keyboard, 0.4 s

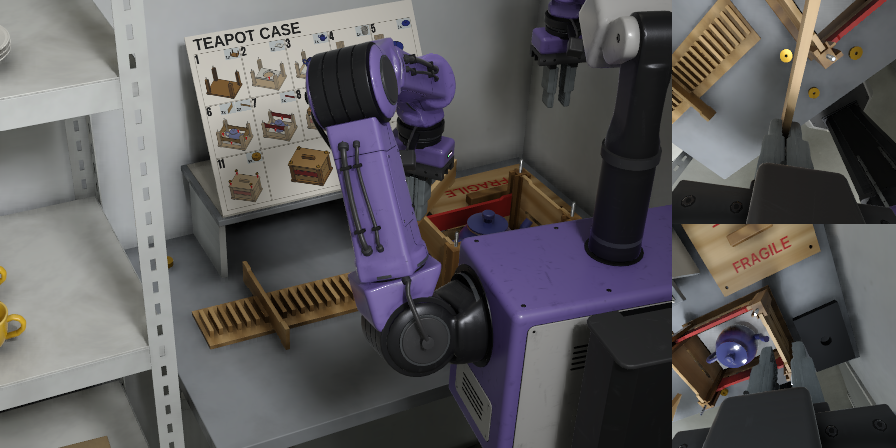R 382 833 1694, 0 100 0, 98 0 20, 18. L 128 886 1418, 0 100 0, 89 0 -45, 6. Base. Camera 1133, 0 54 84, 100 -1 0

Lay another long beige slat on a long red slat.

L> d53 r8 w31 e17 x6
